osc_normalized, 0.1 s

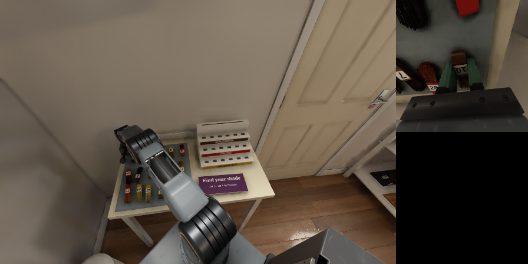R 659 -70 19, -2 1 -100, 61 79 0, 23. Base. Head -48 44. Camera -5 106 783, 48 -53 -70, -74 -67 0

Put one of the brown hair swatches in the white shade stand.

[-0.019, -0.036, 0.080, 0.030, 0.008, -0.090, 0.70, 0.000, 0.000, 0.000, 0.000, 0.000]
